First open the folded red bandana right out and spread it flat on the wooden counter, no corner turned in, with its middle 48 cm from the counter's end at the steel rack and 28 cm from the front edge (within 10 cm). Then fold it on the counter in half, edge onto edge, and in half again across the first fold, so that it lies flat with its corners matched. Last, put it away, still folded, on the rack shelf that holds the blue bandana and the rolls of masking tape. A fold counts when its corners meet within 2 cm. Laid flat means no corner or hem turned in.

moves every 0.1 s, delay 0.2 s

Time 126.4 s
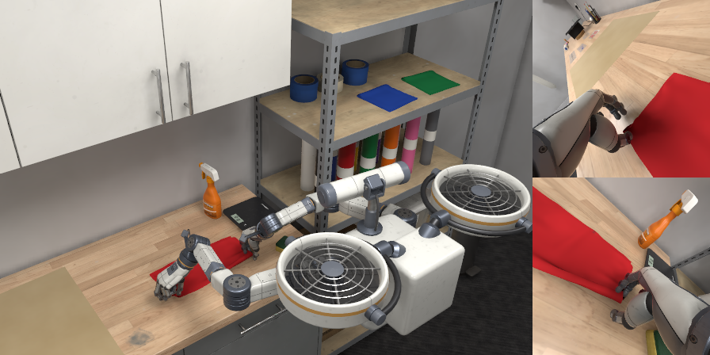C534 R485847652500600500442500581032t515523625i524570625m506571626r490541565l478539559e557798670 L418847599500600500593500536032t515477624i524430625m506430625r490460565l479461560e478796550

R501475500 L491478494
R506469502e504474503 L493473510
R511467504501500500500e510464507 L494474526500499500500
R520471507503497502500e517467515 L498484538500493500500
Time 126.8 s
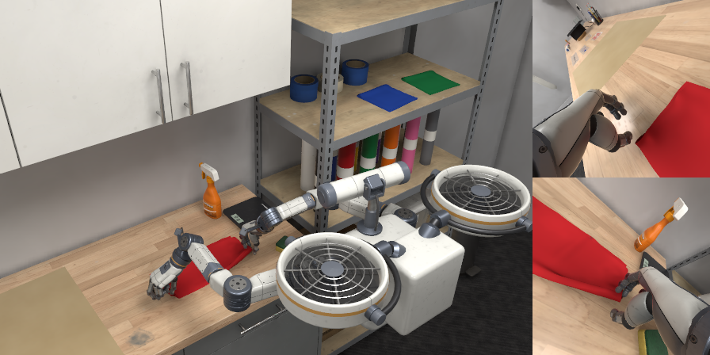C534 R486837653500600500442500581032t515524624i524570625m506570626r490540566l478539559e557792671 L414839598501600500593499536032t515476624i524430625m506430625r490460566l479461560e478794551

R526478508504494503500e522478522 L501496541500486500500e490479546
R525484508504494503500e522486521 L503502536499486500500e492484544
R519490507503496502500e517488514 L503503527499489500500e496491534
R510495503502498501500e510492507 L501503514500494500500
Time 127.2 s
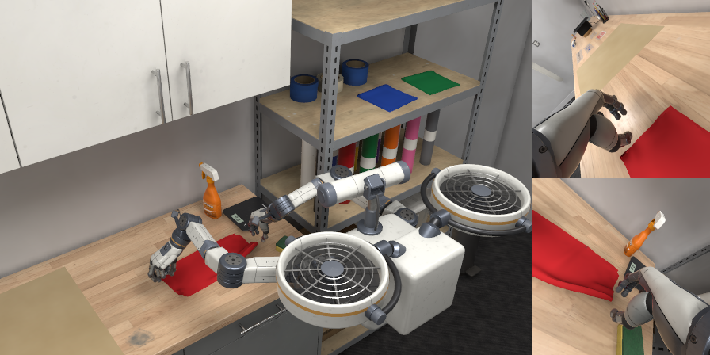C534 R496827656496600505437493577031t515524624i524570625m506570626r490540566l478539559e566781678 L413835614501600500587500550032t515476624i524430625m506430625r490460566l479461560e473786569

Re504496502
R500500500
hold
R500501500t500494500i500505500m500506500 L501500500500500501500
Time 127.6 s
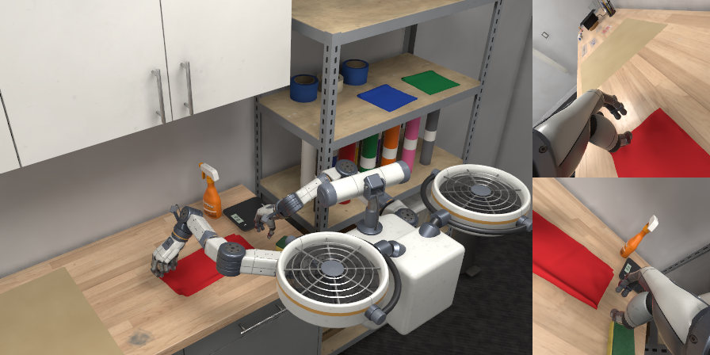C534 R498826657494600507436491576031t515524624i524570625m506570626r490540566l478539559e568779680 L414836618501600500584500555032t515476624i524430625m506430625r490460566l479461560e473785574

R497503501500499499500t500482500i500517500m500518500 L506500499498500503500
R492507502499497499500t500482500i500518500m500518500 L511501499496501506500
R488511503498495499500 L517502498494502510500
R485513504498494498500 L522503498492503513500
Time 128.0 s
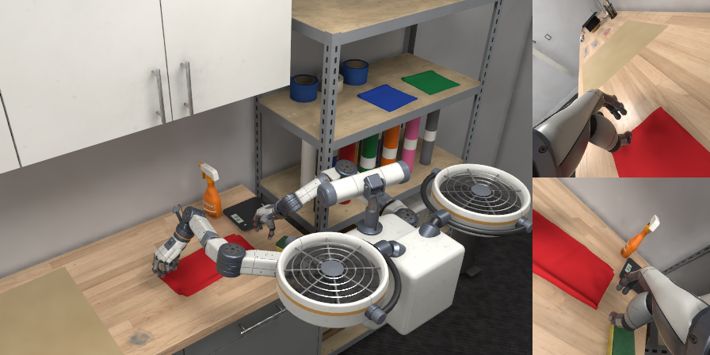C534 R497827657495600507435492575052t515514625i524580626m506581626r490540566l478539559e568779680 L415836617497600498584503554032t515476624i524430625m506430625r490460566l479461560e473785573

R482514504498494498500 L525504498491503515500
R482514504498494499500 L523506497492502514500
R483514504498494499500 L519513494494502511500
R483514504498494498500 L514520490495502508500e500504496
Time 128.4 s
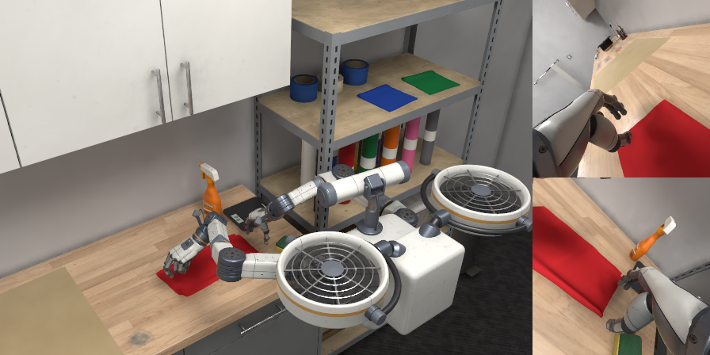C534 R489833659498600503428497569069t515505624i524589626m506589626r490540566l478539559e565785679 L425838616474596486582529549032t515476624i524430625m506430625r490460566l479461560e473787569

R486511503499495499500 L506521484497501504500e501507490
R490508502499496500500 L499518480e502513482
R495504501 L496511475e504515476
L496504473e507512471
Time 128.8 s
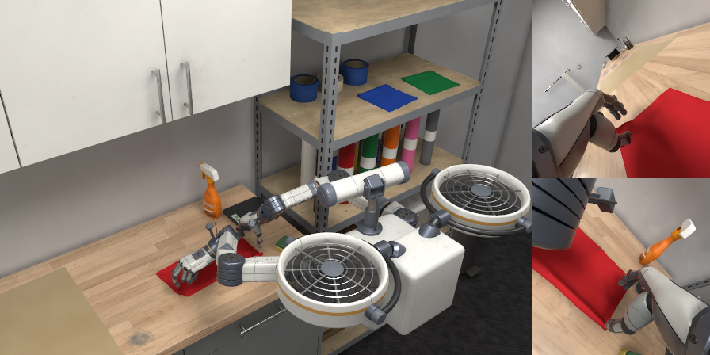C534 R484838660500600500422500563069t515505624i524589626m506589626r490540566l478539559e563789677 L428846610467593482581538546032t515476624i524430625m506430625r490460566l479461560e473791565

R500500500500500500500 L497500474e508512472
L497499475
R500499500 L496495478
L497489485
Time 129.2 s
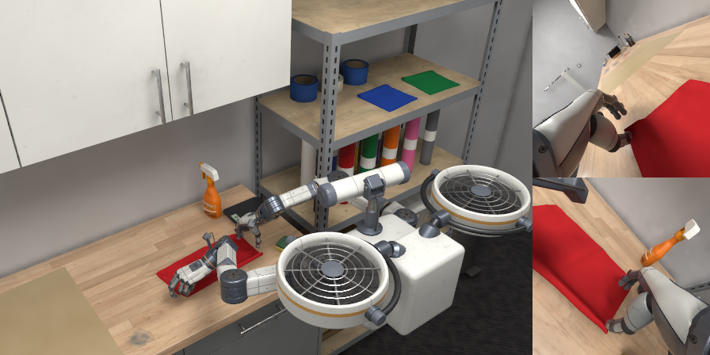C534 R483838660500600500422500563069t515505624i524589626m506589626r490540566l478539559e563789677 L426847598467593482581537546032t515476624i524430625m506430625r490460566l479461560e477796553

L499480494
L499475502
L497477511502498497500
L495484519504497493500
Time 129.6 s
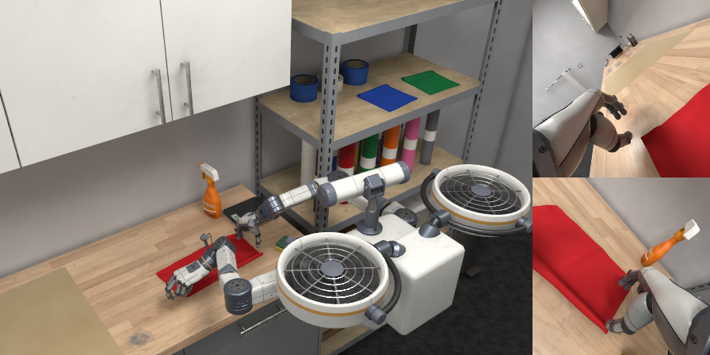C534 R483838660500600500422500563069t515505624i524589626m506589626r490540566l478539559e563789677 L426839595467593482581537546032t515476624i524430625m506430625r490460566l479461560e479797549

L492492526507495489500
L490499532508495487500
L490501535509494487500
L490502534509494487500
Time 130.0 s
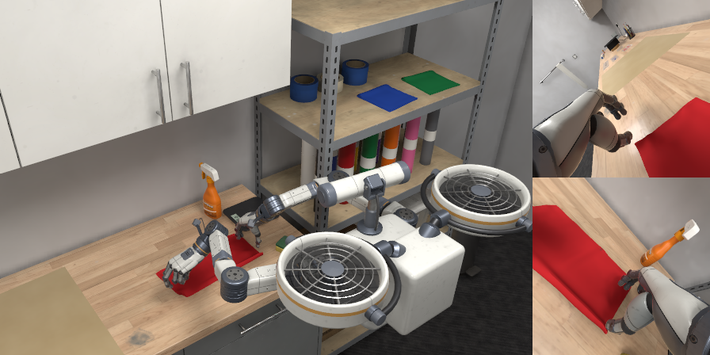C534 R483838660500600500422500563069t515505624i524589626m506589626r490540566l478539559e563789677 L423835605482598489582521554032t515476624i524430625m506430625r490460566l479461560e475791559

L492502528507496489500
L494501521506497493500
L497500510503498497500
L499500503501500499500
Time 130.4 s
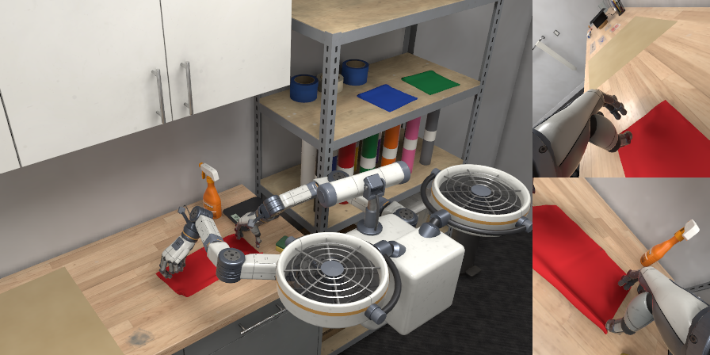C534 R483838660500600500422500563069t515505624i524589626m506589626r490540566l478539559e563789677 L420836618499600500579501561032t515476624i524430625m506430625r490460566l479461560e472788572

hold
hold
hold
hold
L500500499
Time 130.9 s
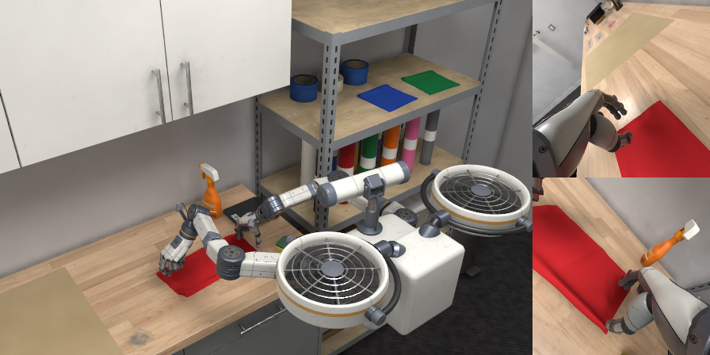C534 R483838660500600500422500563069t515505624i524589626m506589626r490540566l478539559e563789677 L420836619500600500580500561032t515476624i524430625m506430625r490460566l479461560e472788573

hold
L499500499
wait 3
R500506500
R501512499
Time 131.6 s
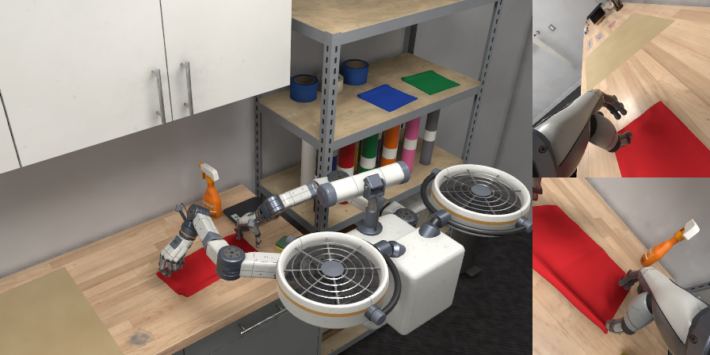C534 R483838660500600500422500563069t515505624i524589626m506589626r490540566l478539559e563789677 L420836619500600500580500561032t515476624i524430625m506430625r490460566l479461560e472788573

R501519498
R500523499e500519502
R499519500e499520501
R499512501e499511500
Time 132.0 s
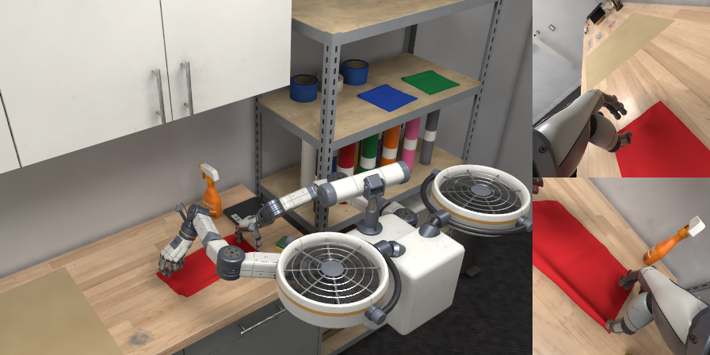C534 R483845660500600500422500563069t515505624i524589626m506589626r490540566l478539559e563794678 L420836619500600500579500561032t515476624i524430625m506430625r490460566l479461560e472788573

R499506501
hold
hold
hold
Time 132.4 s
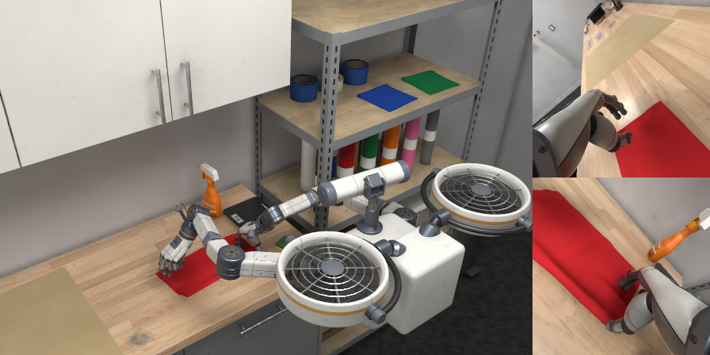C534 R483849660500600500422500563069t515505624i524589626m506589626r490540566l478539559e562797678 L420836619500600500580500561032t515476624i524430625m506430625r490460566l479461560e472788573

Rt500498500i500502500m500502500
R500501500
hold
R500502500
R500502500
R500502500
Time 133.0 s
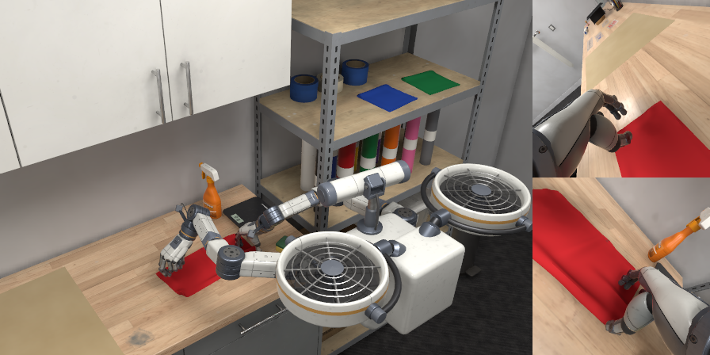C534 R483850660500600500422500563073t515503624i524591626m506590626r490540566l478539559e562797678 L420836619500600500579500561032t515476624i524430625m506430625r490460566l479461560e472788573

R500502500
R500503500
Rm500501500
Rm500501500
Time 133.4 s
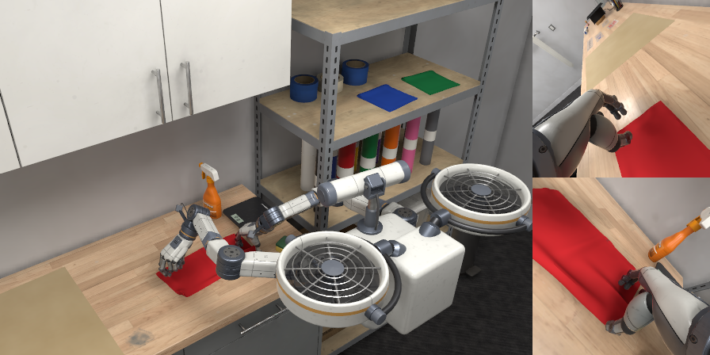C534 R483850660500600500422500563073t515503624i524591626m506590625r490540566l478539559e562798678 L420836619500600500579500561032t515476624i524430625m506430625r490460566l479461560e472787573

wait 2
Rt500489500i500510500m500512500
Rt500486499i500511500m500515500
R499502501t500486498m500517500
R498502502m500511499
R497502502t501500500
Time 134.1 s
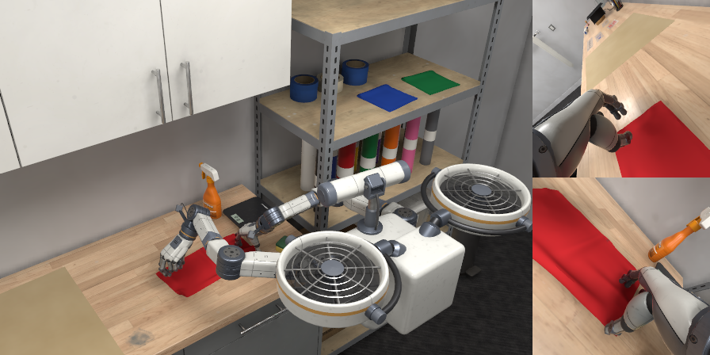C534 R483850660500600500422500563094t515492624i524601626m506601625r490540566l478539559e562798678 L420836619500600500579500561032t515476624i524430625m506430625r490460566l479461560e472788573

R498502502t500503501m500502500
R498501502m500499500
R498502502m500498501
R497502502i499499500m500496500
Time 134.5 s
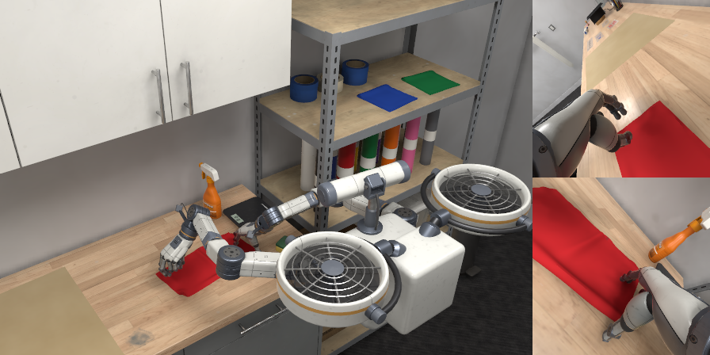C534 R482850661500600500422499563096t515490624i524602625m506609625r490540566l478539559e562798677 L420836619500600500579500561032t515476624i524430625m506430625r490460566l479461560e472788573

Rm500496501
R499502501m500496501
Ri500501500
Rm501496501
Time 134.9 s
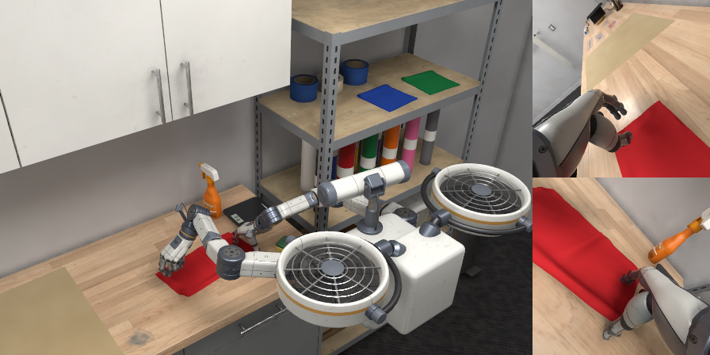C534 R481850662499600500422499563096t515491624i523601625m506605625r490540566l478539559e562798677 L420836619500600500579500561032t515476624i524430625m506430625r490460566l479461560e472788573

hold
Rm500496500
Rm500495500
hold
Rm500496501
hold
Rt500504500i500498500m500493501
R500499499t500512500i500489500m500486500
R500495499t500512500i500489500m500487500
R500489500500498499500t500506500i500491499m500495500
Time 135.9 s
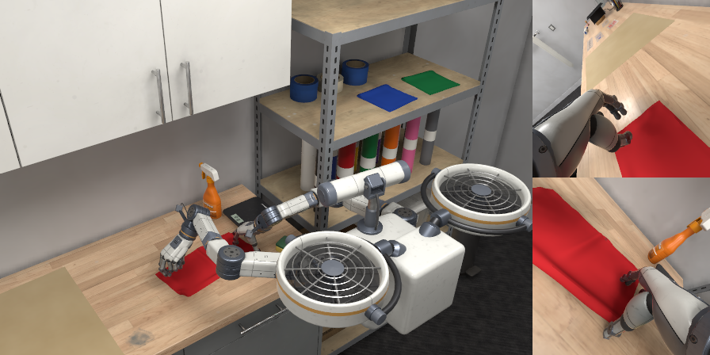C534 R481850662499600500422499563086t515496625i523598626m507597625r490540566l478539559e562798677 L420836619500600500579500561032t515476624i524430625m506430625r490460566l479461560e472788573

R499484500500496500500t500503500i500497500m500498501
R496483501t500508500i500498500m500495500
R493485501t500502500m500498500
R493489501t500505500i500496500m500498499
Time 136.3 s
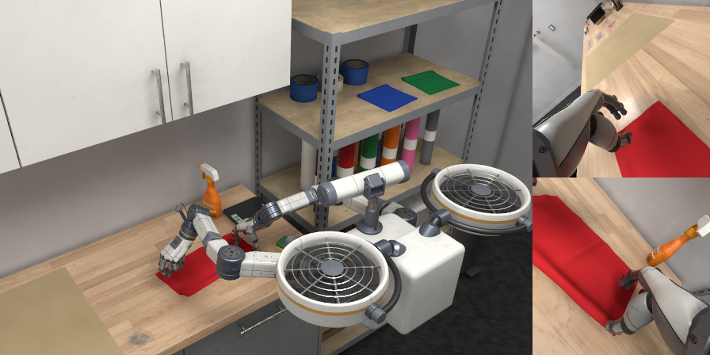C534 R480844662500600500420500560069t515505625i523589626m507589626r490540566l478539559e562795677 L420836619500600500579500561032t515476624i524430625m506430625r490460566l479461560e472788573

R494493502t500497500i501500500m500502500
R495496502
R497499501i500502500
hold
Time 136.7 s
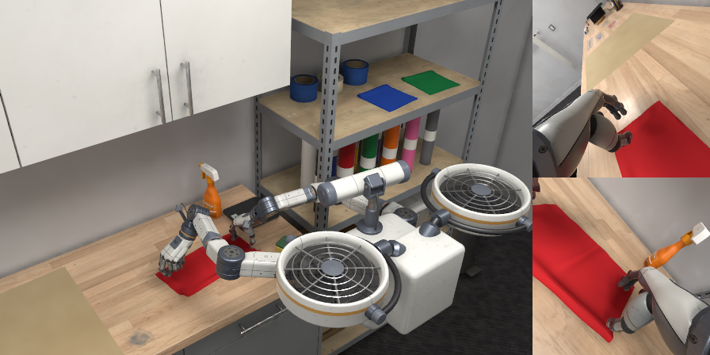C534 R478841663500600500420500560067t515506625i524588626m507588625r490540566l478539559e560794675 L420836619500600500579500561032t515476624i524430625m506430625r490460566l479461560e472788573

hold
R501505499
R503510498
R503515498
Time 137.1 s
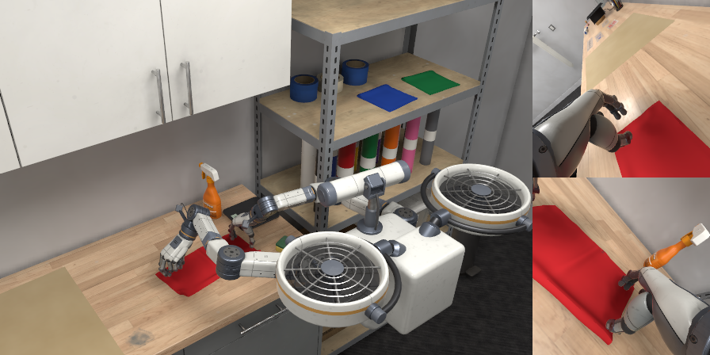C534 R477842663500600500420500560068t515505625i523589626m507588625r490540566l478539559e560794675 L420836619500600500580500561032t515476624i524430625m506430625r490460566l479461560e472788573

R503517498
R502515499
R500510501
hold
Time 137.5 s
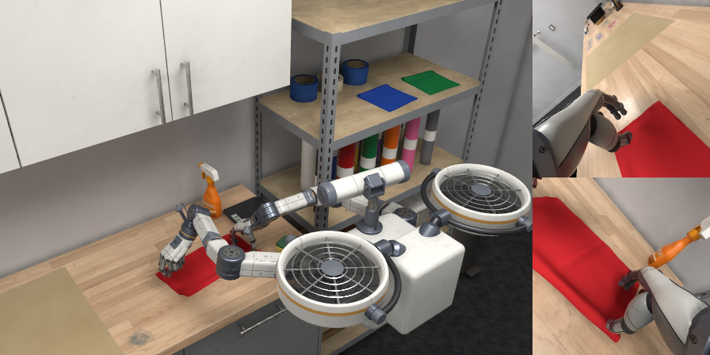C534 R479848662500600500420500560068t515505625i523589626m507588625r490540566l478539559e561798676 L420836619500600500580500561032t515476624i524430625m506430625r490460566l479461560e472788573

hold
R500500499
hold
Rt500497500i500502500m500503500
R500501500
R500502500t500498500i500502500
